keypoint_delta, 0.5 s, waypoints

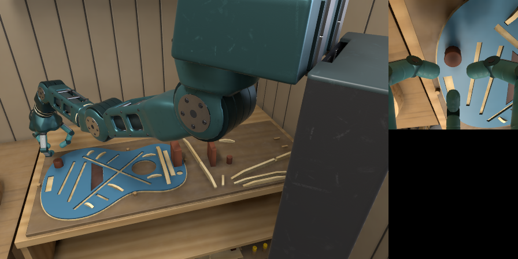R -479 576 808, 0 100 0, 92 0 -40, 38, tips 0 -27 137, 24 14 137, -23 14 137. Base. Camera 665, 0 52 85, 100 0 0

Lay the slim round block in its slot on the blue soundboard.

R647467508501501512499500490t500500500i500500500m500500500 B500500500
